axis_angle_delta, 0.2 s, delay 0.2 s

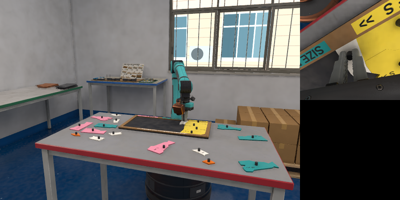R 401 107 27, 0 0 -100, 31 95 0, 10. Base. Camera 1852 340 477, -93 -31 -21, -31 95 0

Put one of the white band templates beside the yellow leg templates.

position: -0.1 0.0 0.0; rotation: 0.26 0.88 -0.39 0.1; gripper: 2.8
base: 0.0 0.0 0.0
